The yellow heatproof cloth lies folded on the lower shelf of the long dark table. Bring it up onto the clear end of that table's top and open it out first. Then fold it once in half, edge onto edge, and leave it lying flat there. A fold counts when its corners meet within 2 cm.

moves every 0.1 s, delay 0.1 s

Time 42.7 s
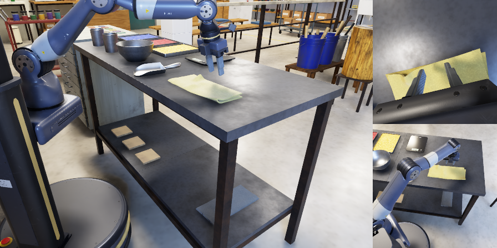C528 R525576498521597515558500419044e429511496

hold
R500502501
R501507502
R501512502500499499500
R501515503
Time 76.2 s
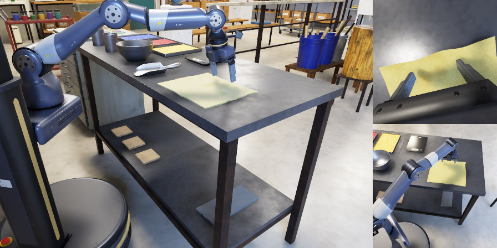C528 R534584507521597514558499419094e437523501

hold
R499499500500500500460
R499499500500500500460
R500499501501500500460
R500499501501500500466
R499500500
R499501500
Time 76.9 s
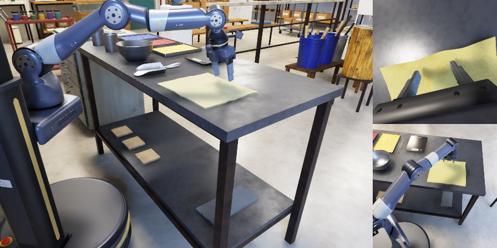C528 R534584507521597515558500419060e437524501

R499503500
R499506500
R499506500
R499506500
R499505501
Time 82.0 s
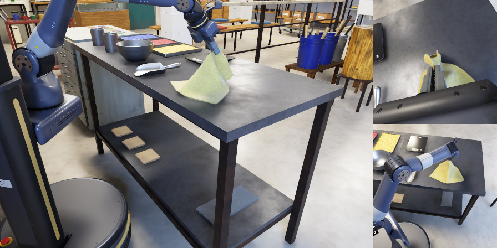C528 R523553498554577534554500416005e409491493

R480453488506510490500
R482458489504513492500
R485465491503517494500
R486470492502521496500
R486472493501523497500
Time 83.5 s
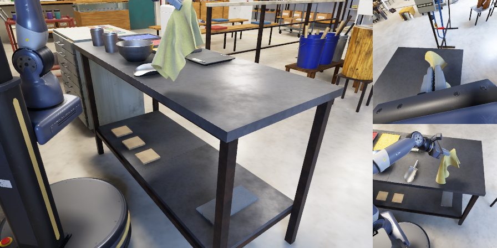C528 R490518479567556452442499418004e367474503

R471503483497522496500
R468510482496518494500
R466516479493514493500
R466522479492510493500
R470528481491507493500
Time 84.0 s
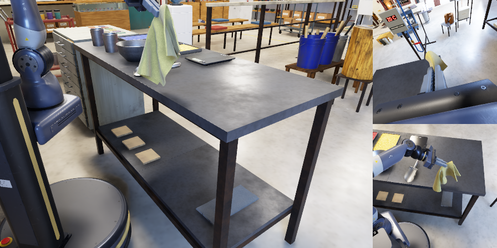C528 R473525469556543429421500439004e361473503

R477532485492505494500
R485534490494503496500
R494532496497501498500
R499528499499501499500
R500521500499501499500
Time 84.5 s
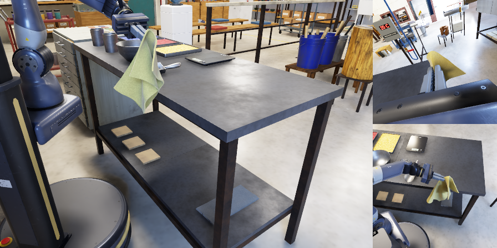C528 R466542464555532423419500442004e366474503

R500513500
R499506501
hold
R500499500
hold
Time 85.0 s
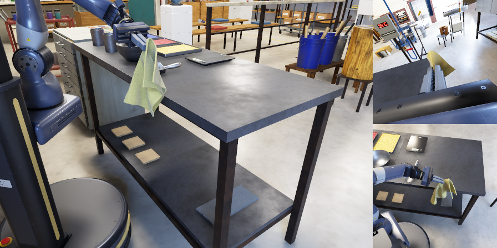C528 R466546464555531422418500442004e369474503

hold
hold
R500500500
R501500500
hold
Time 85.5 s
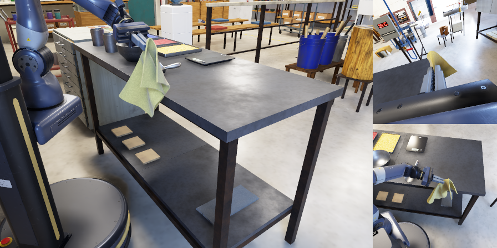C528 R466546464555531423418500442004e369474503

R500500500
hold
hold
hold
R503504502498500502500
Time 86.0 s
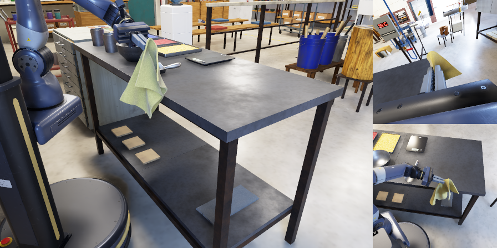C528 R466546464555531422418500442004e369474503

R507509505497499504500
R513515510495497508500
R519520515492495512500
R527524520490494516500
R532525523490493518500
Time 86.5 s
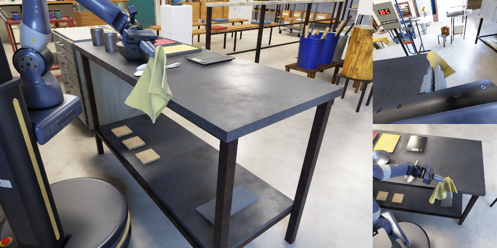C528 R475555471554532422425478438004e383477507

R534523525491492520500
R535520526492491520500
R537519527494490520500
R537517527495491519500
R536516527495491519500
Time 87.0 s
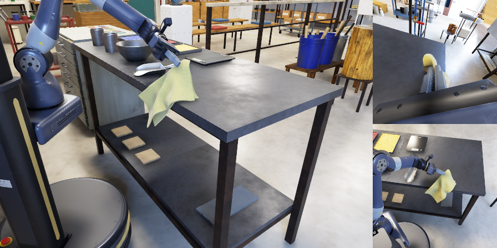C528 R495566484553542426449446433004e402486513

R537516528496490519500
R535515526497491517500
R533514524497491516500
R530513522498492514500
R528512521499493512500
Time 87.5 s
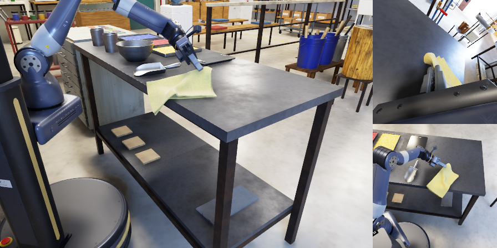C528 R514575498548554431480430431004e417499520

R526511520499493511500
R525510519500493510500
R525510518500493509500
R524510518500493509500
R522510516500494508500
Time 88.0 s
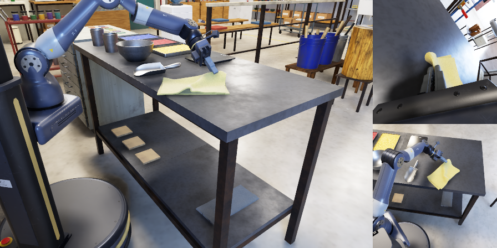C528 R529581509545563437503428430004e427512524

R518508514500495507500
R512505510500497505500
R507502506500498503500
R503500502500498501500
hold
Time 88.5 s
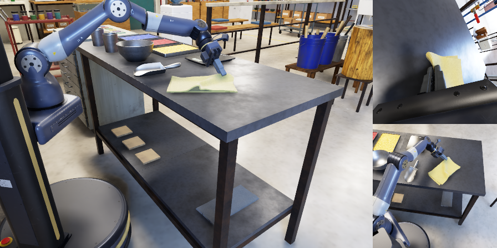C528 R536584513543567439513429431004e433521526

hold
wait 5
R498498500500500500518
hold
R499499500
hold
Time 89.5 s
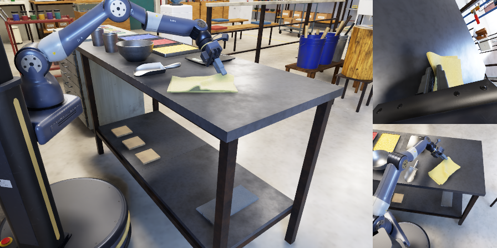C528 R535584513543567439513429431020e432521526

hold
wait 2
R498499501
R496498503
R494498506
R492498509500501500500
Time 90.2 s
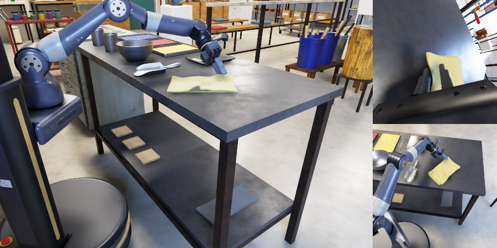C528 R535584514543567439513429431022e432520527

R490498512
R488497515501501499500
R487497516
R488495513502503498500
R488491509505506497500
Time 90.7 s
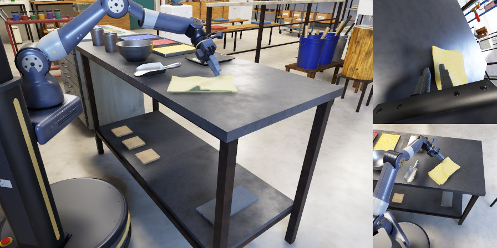C528 R529583522543567439511429430022e428517530

R488485504508509494500
R489478499511513492500
R490476495512515491500
R491476493512515491500
R493481494510512493500
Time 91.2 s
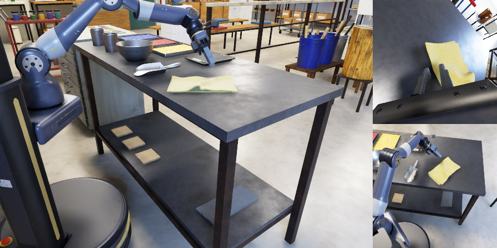C528 R524573522540572442485443419022e423509528

R495487496507508495500
R497493498504504497500
R499496499
hold
hold
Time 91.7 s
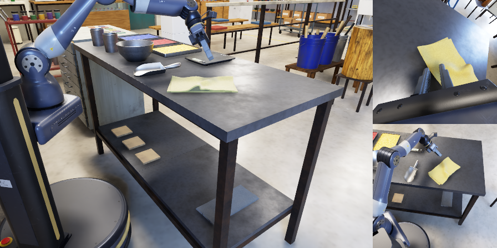C528 R522568521539574445473452416022e422506526

hold
R498499499502503499540
R497499497504506499540
R495499493507510498540
R493499491509514496540
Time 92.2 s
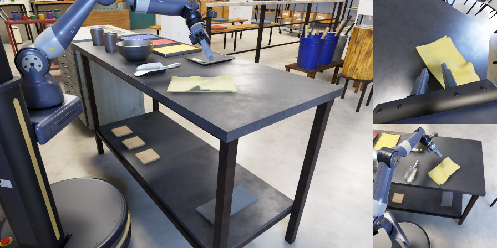C528 R521568520535577446465458417040e422506525

R492499490512518495540
R491499489514520495533
R491499488514521495500
R492498489514521495500
R492498488514522495500
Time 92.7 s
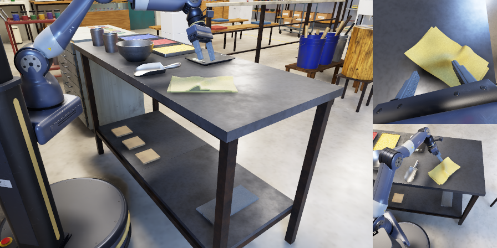C528 R517568514524586455432483429082e422504520

R491499488514522495500
R491500488514522495500
R492499488514521495500
R492500486514520497500
R490503482515520499500
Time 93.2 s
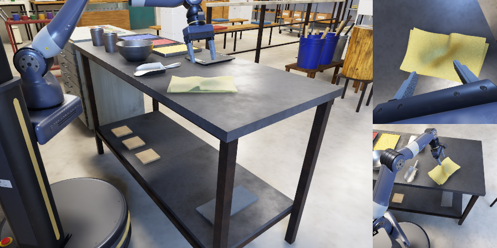C528 R513568507517594471408505461082e420501512

R489506476516520502500
R487509472516519505500
R488511472514516507500
R489509475513514507500
R492506483509510505500
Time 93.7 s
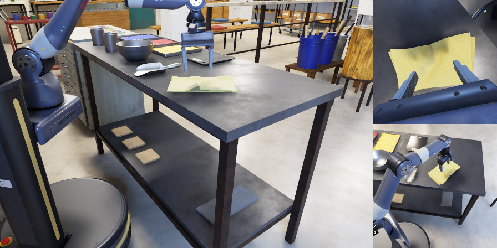C528 R507573493503600495400502495082e422502500

R495504489506506503500
hold
hold
R499499500
R499499500
hold
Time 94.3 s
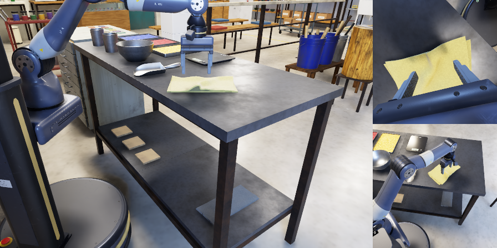C528 R506574490500600500400500501082e423503497

R499502500
R499505499
R500510497
R501514497500501500500
R501516497
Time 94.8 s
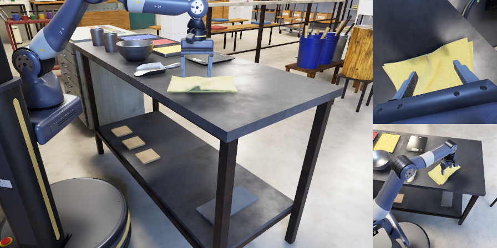C528 R506578489500600500400500501082e424504497

R500516497
R499514498
R499511500
R499506500
R500503500
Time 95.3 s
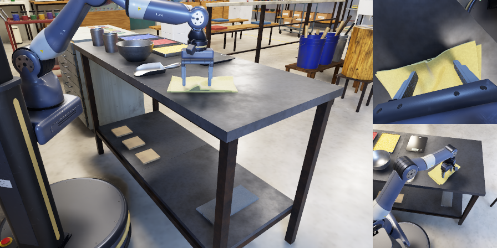C528 R506586488500600500400500501082e425505496

R499501500
R499500501
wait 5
R499500501
hold
hold
hold
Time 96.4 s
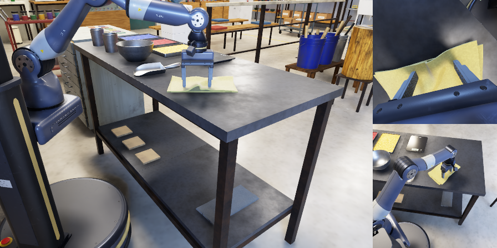C528 R507586488500600500400500501082e425506496

R499500500
R499502500
R499504500
R499504500
R499504500
R499504500
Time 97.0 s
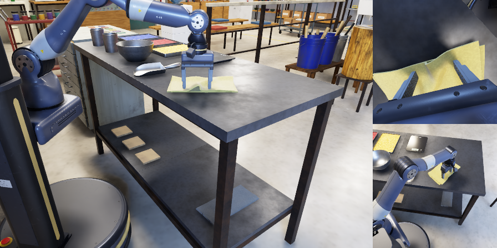C528 R506588488500600500400500501082e426506496

R499499500
hold
hold
hold
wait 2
R499500501500500500528
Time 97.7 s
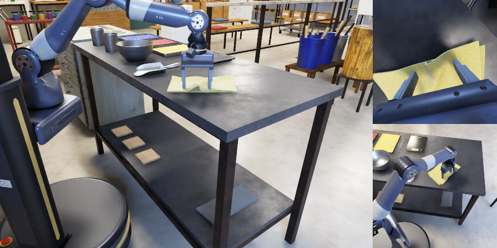C528 R506588488500600500400500501082e426506496

hold
R499501500
hold
hold
hold
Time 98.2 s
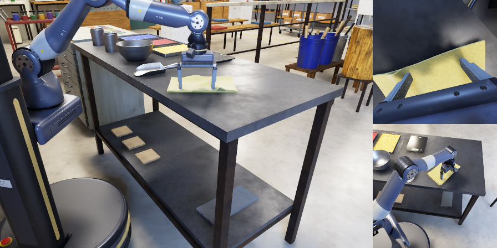C528 R506588488500600500400500501109e426506496

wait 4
R499501501
hold
hold
hold
R499497500
R499494500
R499489501
R499482501
R497472502
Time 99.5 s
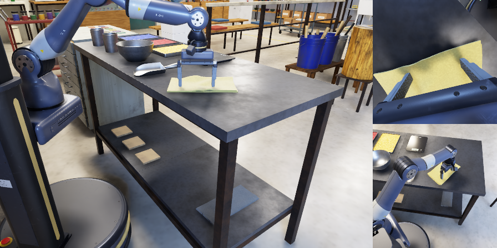C528 R506583488500600500400500501110e425505496

R495464502
R493458503
R492454505
R491456505
R491462504
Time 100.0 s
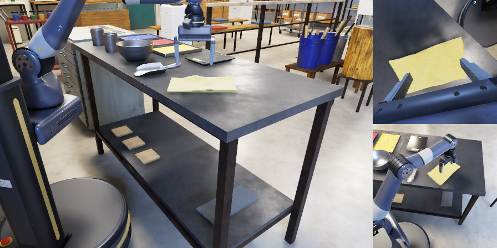C528 R503561490500600500400500501110e419499497

R494472503
R496482502
R498492501
hold
hold
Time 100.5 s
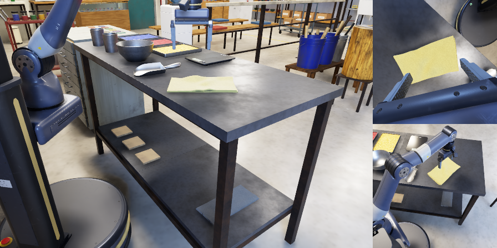C528 R501553491500600500400500501110e417497498

hold
hold
hold
hold
hold
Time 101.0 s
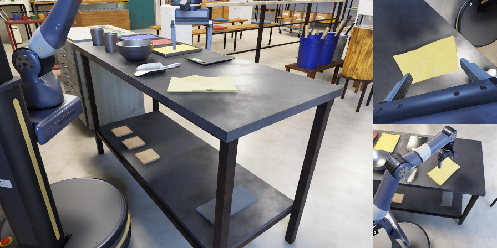C528 R501553491500600500400500501110e417497498

hold
